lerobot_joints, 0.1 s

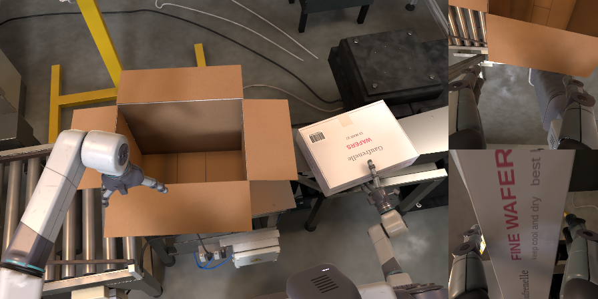R joints 10 16 2 48 -17 44 -151, 604 -452 44, 99 17 1, 1 0 -100, 126, tips 0 -75 146, 12 74 147, -12 74 147. L joints -1 126 20 103 -53 91 -68, 443 351 574, 0 0 -100, 0 -100 0, 126, tips 0 75 145, 12 -74 147, -12 -74 147. Torso joints 245. Camera 38 156 1523, 46 -5 -89, -16 -99 -3
{"right_j1.pos": 9.5, "right_j2.pos": 15.9, "right_j3.pos": 2.0, "right_j4.pos": 47.9, "right_j5.pos": -17.2, "right_j6.pos": 44.4, "right_j7.pos": -151.4, "right_grip.pos": 100, "right_thumb_x.pos": 0.0, "right_thumb_y.pos": -75.2, "right_thumb_z.pos": 145.6, "right_index_x.pos": 11.5, "right_index_y.pos": 73.8, "right_index_z.pos": 146.9, "right_middle_x.pos": -11.5, "right_middle_y.pos": 73.7, "right_middle_z.pos": 146.9, "left_j1.pos": -0.6, "left_j2.pos": 125.6, "left_j3.pos": 19.7, "left_j4.pos": 103.1, "left_j5.pos": -53.4, "left_j6.pos": 90.5, "left_j7.pos": -68.0, "left_grip.pos": 100, "left_thumb_x.pos": 0.0, "left_thumb_y.pos": 75.1, "left_thumb_z.pos": 145.4, "left_index_x.pos": 11.5, "left_index_y.pos": -74.1, "left_index_z.pos": 146.5, "left_middle_x.pos": -11.5, "left_middle_y.pos": -74.1, "left_middle_z.pos": 146.5, "t1.pos": 245.0}

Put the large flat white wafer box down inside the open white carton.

{"right_j1.pos": 12.1, "right_j2.pos": 18.4, "right_j3.pos": 0.4, "right_j4.pos": 43.5, "right_j5.pos": -16.9, "right_j6.pos": 46.7, "right_j7.pos": -149.2, "right_grip.pos": 100, "right_thumb_x.pos": 0.0, "right_thumb_y.pos": -74.3, "right_thumb_z.pos": 145.6, "right_index_x.pos": 11.5, "right_index_y.pos": 73.7, "right_index_z.pos": 147.0, "right_middle_x.pos": -11.5, "right_middle_y.pos": 73.6, "right_middle_z.pos": 147.0, "left_j1.pos": -0.6, "left_j2.pos": 125.6, "left_j3.pos": 19.7, "left_j4.pos": 103.1, "left_j5.pos": -53.4, "left_j6.pos": 90.6, "left_j7.pos": -67.9, "left_grip.pos": 100, "left_thumb_x.pos": 0.0, "left_thumb_y.pos": 75.2, "left_thumb_z.pos": 145.4, "left_index_x.pos": 11.5, "left_index_y.pos": -74.1, "left_index_z.pos": 146.5, "left_middle_x.pos": -11.5, "left_middle_y.pos": -74.1, "left_middle_z.pos": 146.5, "t1.pos": 245.0}
